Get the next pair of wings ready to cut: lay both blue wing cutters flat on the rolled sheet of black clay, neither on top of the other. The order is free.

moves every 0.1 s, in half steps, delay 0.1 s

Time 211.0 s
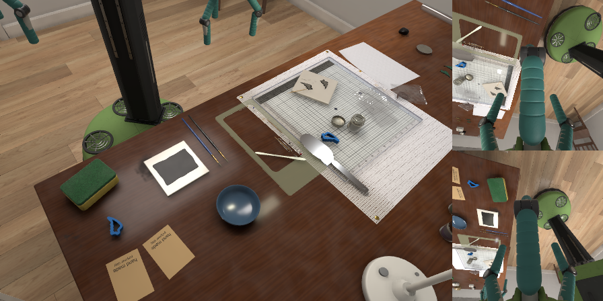C554 R416563347500600500401500512102e360525385 L503581389500600500401500512102e524509454

hold
R500504500 L500504500
R500516500e500516500 L500516500e500516500
R500532500e500532500 L500532500e500532500
R500550500e500548500 L500548500e500548500
R501562498e498558499 L500560500e501554498
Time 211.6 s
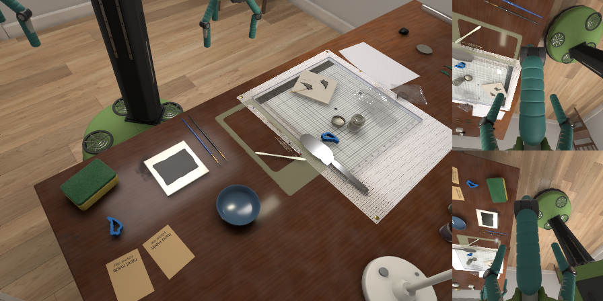C554 R416566348500600500401500512102e360530385 L503584389500600500401500512102e524513454

R500564500e497558498 L500564500e501556498
R500558500e498556499 L500560500e501554498
R500552500e500552500 L500554500e500552500
R500550500e500552500 L500552500e500552500
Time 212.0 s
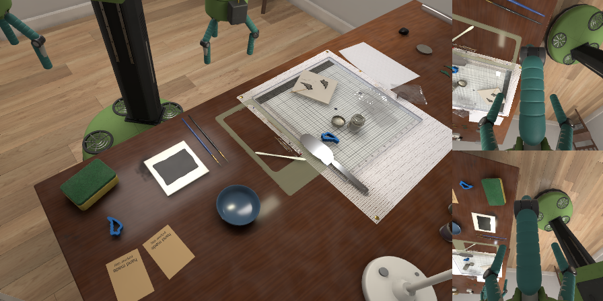C554 R416577347500600500401500512102e359539384 L503595389500600500401500512102e524522453

R500550500e500552500 L500550500e500552500
R500550500e500552500 L500550500e500552500
R500550500e500550500 L500550500e500552500
R500552500e500550500 L500550500e500550500
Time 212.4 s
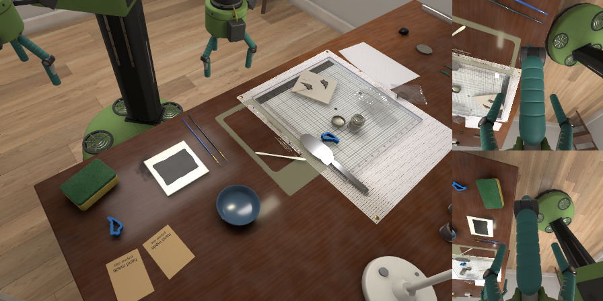C554 R416584347500600500401500512102e359546384 L503603389500600500401500512102e525529453

R500546500e502546501 L500544500e499548502
R500532500e503538502 L500532500e498542503
hold
hold
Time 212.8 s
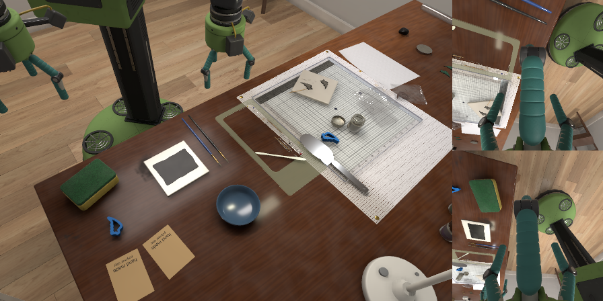C554 R416593347500600500401500512102e360554384 L503610389500600500401500512102e524537454

hold
hold
hold
L505504497
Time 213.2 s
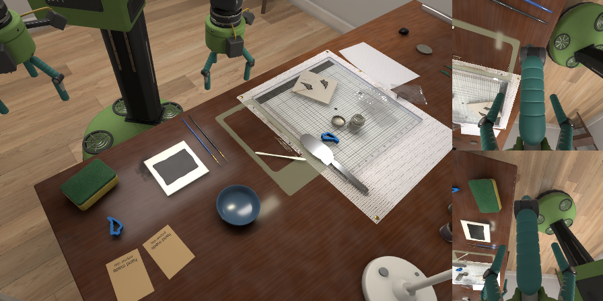C554 R416593347500600500401500512102e360555385 L503611389500600500401500512102e524539454

L512504494500498500495
L526506490500496500500
L538510484500494500491
L553512478500492500500
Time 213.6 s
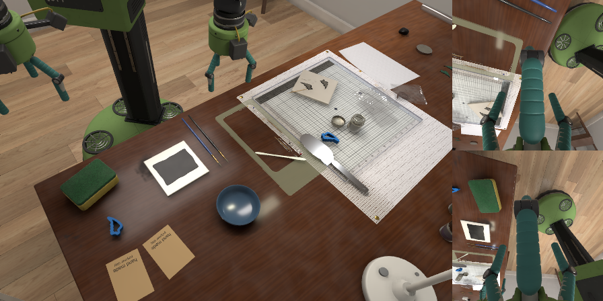C554 R416593347500600500401500512102e360555385 L506612388500600500401500511094e524539454

L564514474500490500494
L575516470500488500500
L584516464500488500493
L592516460500486500500
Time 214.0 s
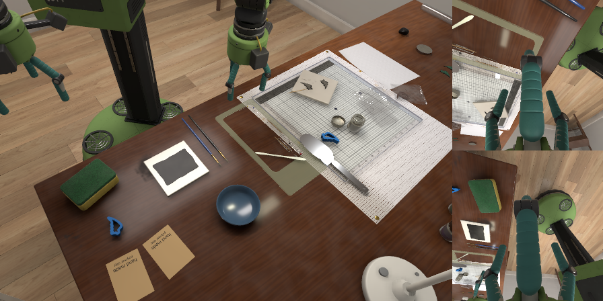C554 R416593347500600500401500512102e360555385 L517614383499600500400499505083e526541451

L600514457500486497492
L605514457500484497500
L606514456500486497493
L606514456498484499500
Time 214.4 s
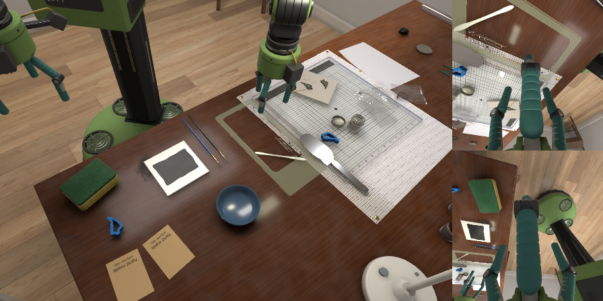C554 R416593347500600500401500512102e360555385 L536617375500600500400500495064e529548443

L606514456498486499494
L603510456498486499500
L596508456500488497495
L576506465500488497500e507576442
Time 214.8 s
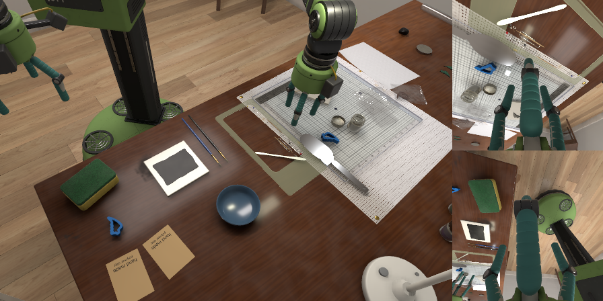C554 R416593347500600500401500512102e360555385 L552618368500600500401500488055e531556437

L556508478501490498500e499546456
L541506486500492500500
L535502487498494499497
L538500484498496499500
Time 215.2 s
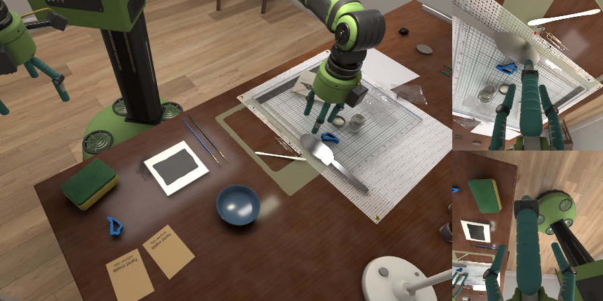C554 R416593347500600500401500512102e360555385 L562620364499600501402500482049e531564427

L543500481498494499500
L543502481
L535502482498496499500
L523502487
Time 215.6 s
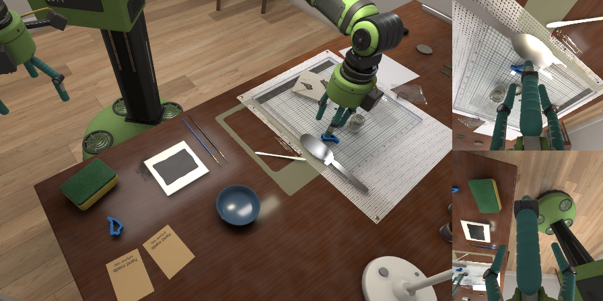C554 R416593347500600500401500512102e360555385 L568620362500600500402500480050e529560420

hold
hold
hold
L500500500501500498497
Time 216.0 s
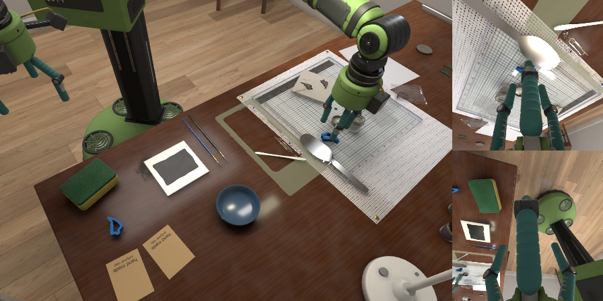C554 R416593347500600500401500512102e360555385 L570620360500600500402500479050e527560416

L500504500
L500508500500498500496
L502516501
L502522501
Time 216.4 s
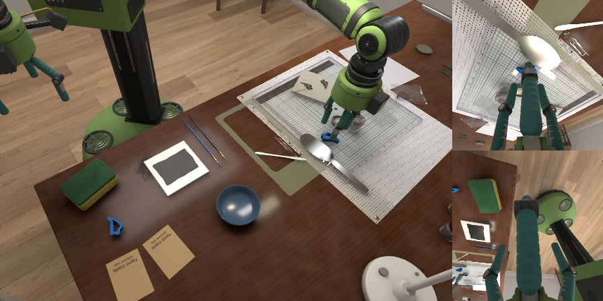C554 R416593347500600500401500512102e360555385 L570621360500600500402500479045e527560416

L502526501500498500500
L502528501500498500495
L502528501
L500528503500498500500
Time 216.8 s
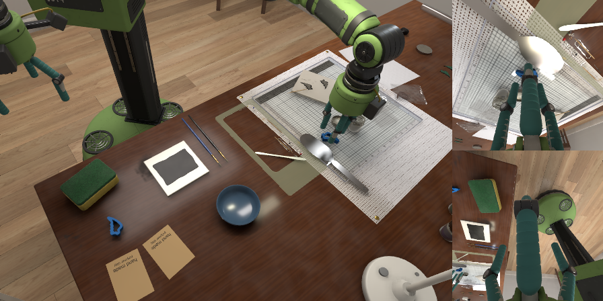C554 R416593347500600500401500512102e360555385 L571625361500600500403500477040e527562416

L500522503
L500516500
hold
hold
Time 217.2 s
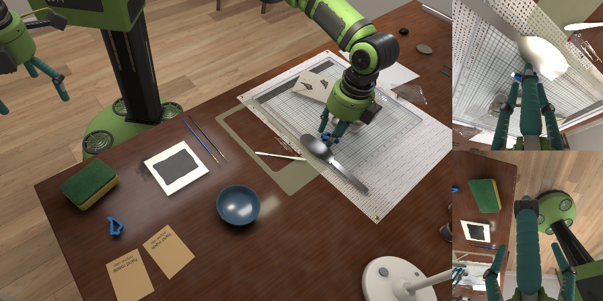C554 R416593347500600500401500512102e360555385 L571629361500600500403500477040e528563416

L500500500
hold
hold
L500500500500500500489
hold
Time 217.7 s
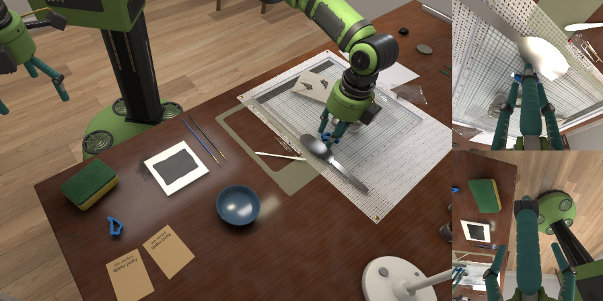C554 R416593347500600500401500512102e360555385 L571629361500600500403500477039e528563416

hold
hold
L500500500500500500491
hold
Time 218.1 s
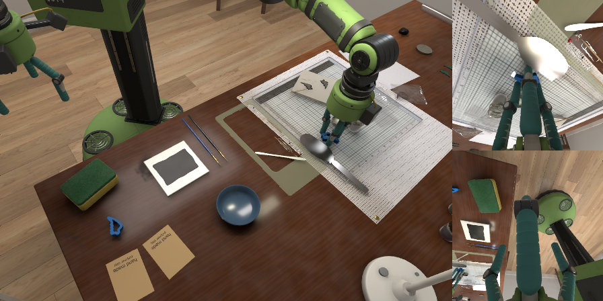C554 R416593347500600500401500512102e360555385 L571629361500600500403500477028e528563416

hold
hold
L500500500500500500491
hold
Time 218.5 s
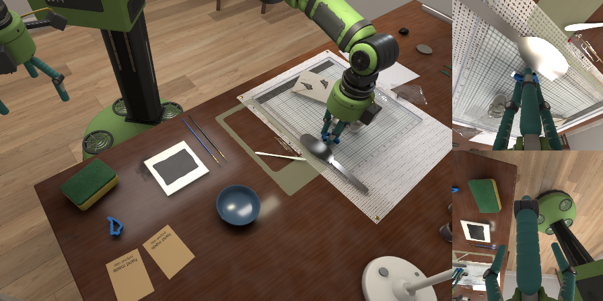C554 R416593347500600500401500512102e360555385 L571629361500600500403500477022e528563416

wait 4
L500494500
L498488499
L497478498
L496472499
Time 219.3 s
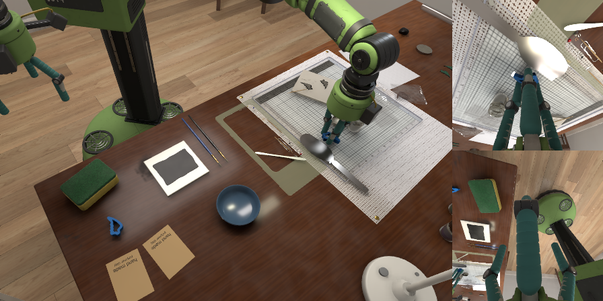C554 R416593347500600500401500512102e360555385 L571628361500600500403500477022e528563416

L494468498
L493468499
L494472498
L496478499
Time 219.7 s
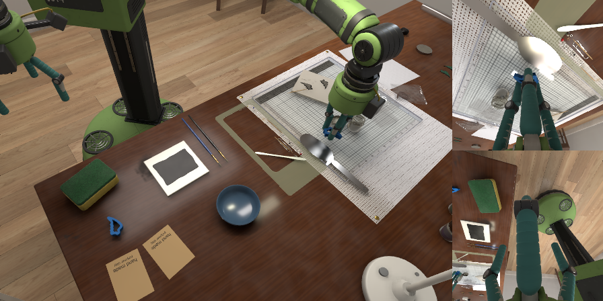C554 R416593347500600500401500512102e360555385 L570623361500600500403500477022e527561417

hold
hold
hold
L491500498
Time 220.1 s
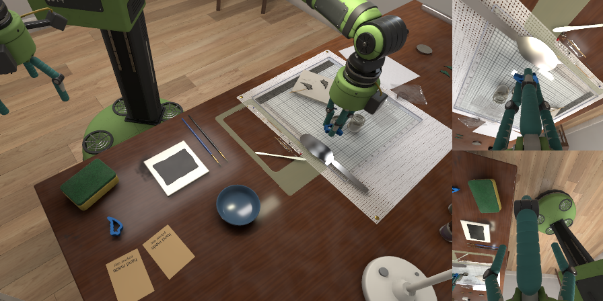C554 R416593347500600500401500512102e360555385 L569620360500600500403500477022e527560417

L480500497
L461500495
L441500492
L420498485
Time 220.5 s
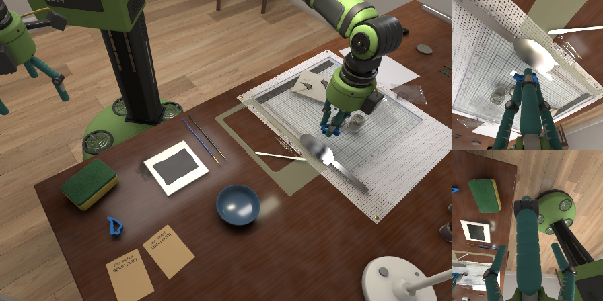C554 R416593347500600500401500512102e360555385 L565620360500600500403500477022e529560420

L402498482
L388498478e505494517
L376500474e499486504
L365500471
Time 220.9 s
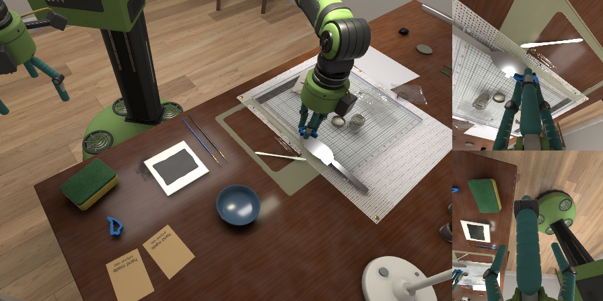C554 R416593347500600500401500512102e360555385 L551620357501600500403501477022e530561424

L358500470
L357502469
L358502467500500503500
L363504467
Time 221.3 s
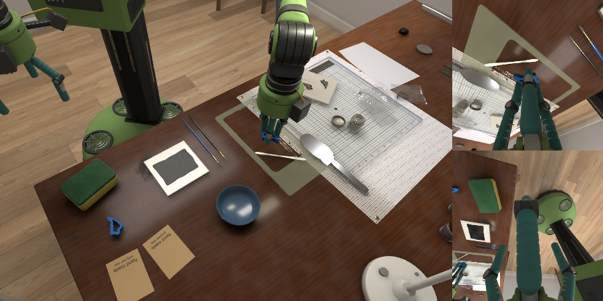C554 R416593347500600500401500512102e360555385 L525620351501600500403501477022e527553420

L371504467
L379504469
L388506471
L400508472
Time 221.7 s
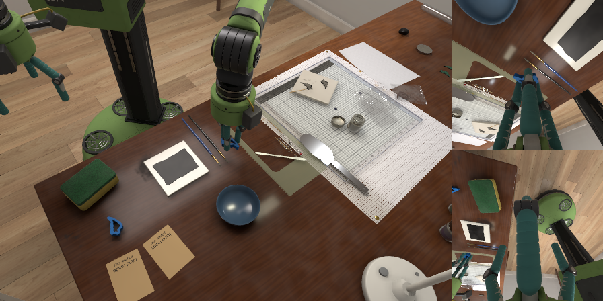C554 R416593347500600500401500512102e360555385 L503621346501600500403501477022e520546410

L411508474
L428510479
L442510483
L456510488
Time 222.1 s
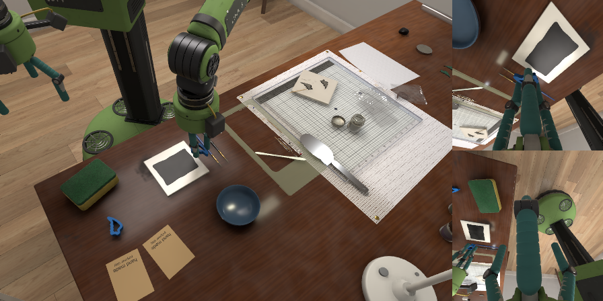C554 R416593347500600500401500512102e360555385 L490622343501600500403501477022e514543404

L467510490
L477510494
L485508496
L491508498
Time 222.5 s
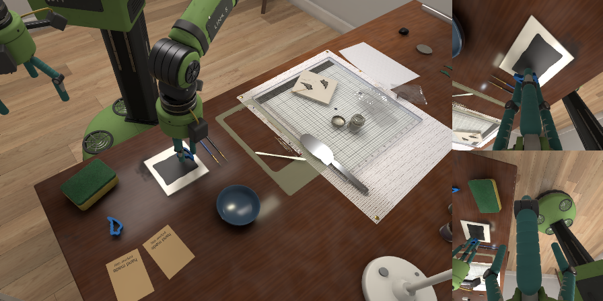C554 R416593347500600500401500512102e360555385 L483624341500600500403500477022e510542400

hold
hold
hold
L500504500
L500506500
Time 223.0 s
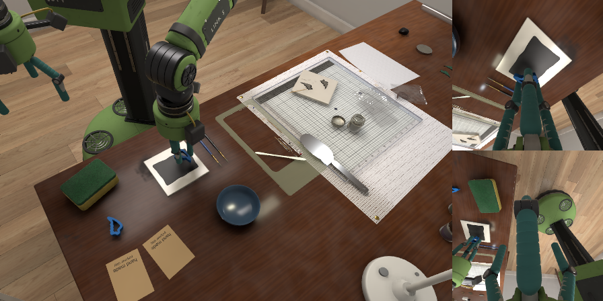C554 R416593347500600500401500512102e360555385 L482625341500600500403500477022e510542400

L502512501
L502514501
L502518501
L502518501
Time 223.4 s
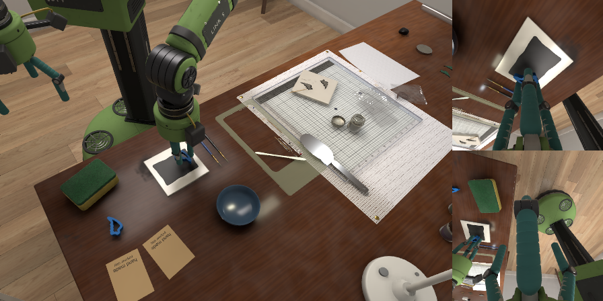C554 R416593347500600500401500512102e360555385 L482626341500600500403500477022e510543399

L500516500
L500510500
hold
hold
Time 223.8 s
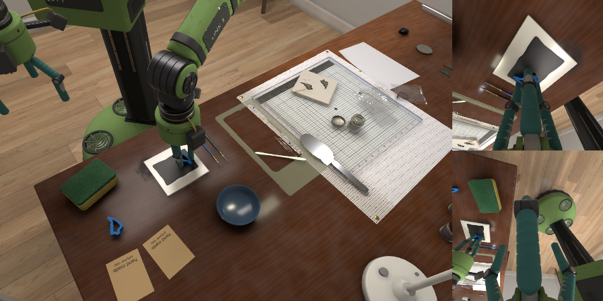C554 R416593347500600500401500512102e360555385 L482629341500600500403500477022e510544399

L500504500500502500515
hold
L500502500500500500509
hold
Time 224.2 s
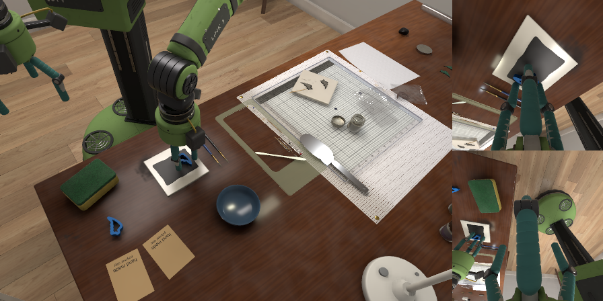C554 R416593347500600500401500512102e360555385 L482629341500600500403500477037e510544399

hold
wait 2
L500498500
L500490500
L500480500
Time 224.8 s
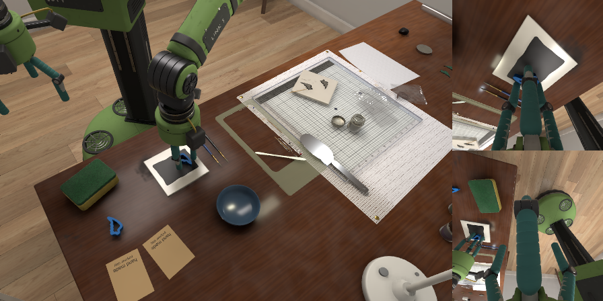C554 R416593347500600500401500512102e360555385 L482629341500600500403500477033e510544399

L502468501500502500500
L503460505
L507462511500506500503
L509470517500508500503
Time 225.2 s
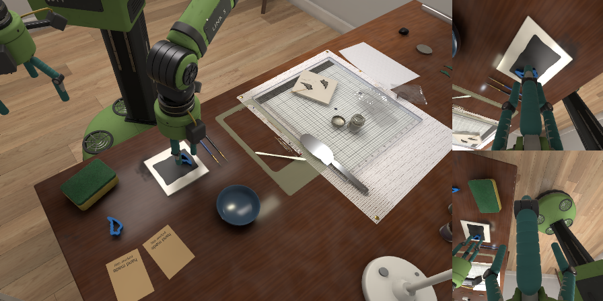C554 R416593347500600500401500512102e360555385 L483623341500600500403500478033e510542400

L516480528500512500500
L520486539501514498500
L528486555501518498500
L536486571501518498500
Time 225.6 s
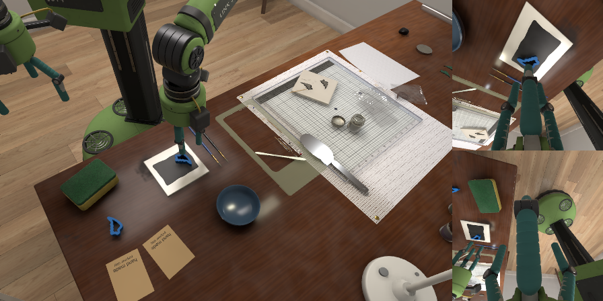C554 R416593347500600500401500512102e360555385 L485620346500600500401500485036e514542405

L545488586500518500500
L550492595502518501500
L546496590502516501500e566596590
L535500568e549598567
